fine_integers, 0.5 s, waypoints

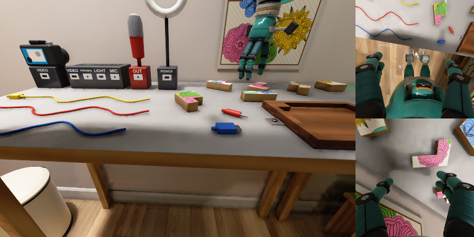R 650 -285 830, 0 0 -100, -60 80 0, 90, tips 0 -55 146, 12 53 147, -12 53 147. L 369 49 1020, 0 0 -100, 0 -100 0, 126, tips 0 75 145, 12 -74 147, -12 -74 147. Base. Camera 183 -6 905, 89 -6 -45, -7 -100 0
64960,-28503,83035,9877,-29808,34,9042,0,-5456,14572,1152,5296,14679,-1152,5296,14679,36858,4891,101991,31412,-2,-5,12610,0,7515,14544,1151,-7410,14652,-1152,-7410,14652,0,0,0

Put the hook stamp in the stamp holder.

61336,-28000,83345,9870,-29797,18,8993,0,-5548,14621,1152,5237,14679,-1151,5237,14679,36846,4881,101997,31413,-2,-2,12610,0,7515,14544,1152,-7410,14652,-1151,-7410,14652,11,-8,1
